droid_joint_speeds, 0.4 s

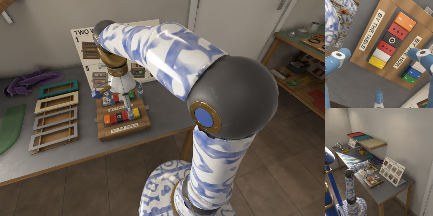R joints -20 3 5 100 0 77 21, 403 155 124, 1 0 -100, 100 5 1, 108, tips 0 -62 147, 54 31 146, -54 31 146. Torso joints 275. Base. Head -16 50. Camera 13 129 535, 62 -18 -77, -28 -96 0

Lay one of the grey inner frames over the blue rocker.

[0.00, -0.01, 0.00, 0.01, 0.00, 0.00, -0.01, 0.24, 0.000, 0.000, 0.000, 0.000, 0.000, 0.000, 0.000, 0.000, 0.000, 0.000, 0.108, 0.244, 0.003, 0.00, 0.00]
